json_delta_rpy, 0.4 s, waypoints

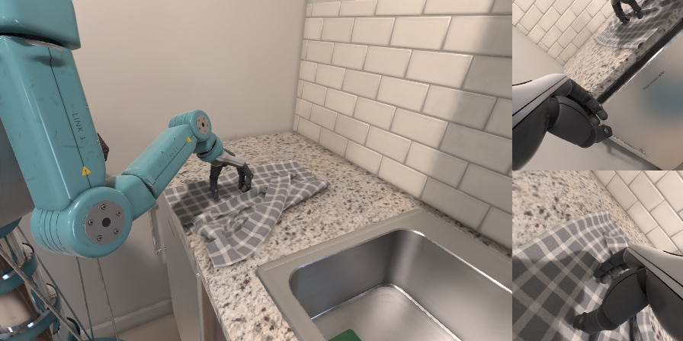R 345 -375 937, -1 0 -100, 80 -60 0, 66, tips 15 6 125, 21 87 126, 4 87 125. L 308 31 956, 12 -13 -98, -66 73 -18, 10, tips 15 -34 124, 21 -59 125, 4 -60 125. Camera -243 -619 1324, 85 25 -46, 30 -95 5

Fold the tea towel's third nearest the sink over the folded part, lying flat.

{"right": {"position": {"x": -53.0, "y": -51.1, "z": -3.0}, "rotation": {"roll": 0.2, "pitch": -0.4, "yaw": 0.0}, "grip": 0.69, "thumb": {"thumb_x": 0.0, "thumb_y": -0.1, "thumb_z": 0.0}, "index": {"index_x": 0.0, "index_y": 0.5, "index_z": -0.6}}, "left": {"position": {"x": 0.3, "y": 0.1, "z": 0.1}, "thumb": {"thumb_x": 0.1, "thumb_y": -0.1, "thumb_z": 0.0}, "index": {"index_x": 0.3, "index_y": 0.3, "index_z": -0.1}, "middle": {"middle_x": 0.0, "middle_y": -0.2, "middle_z": 0.1}}}
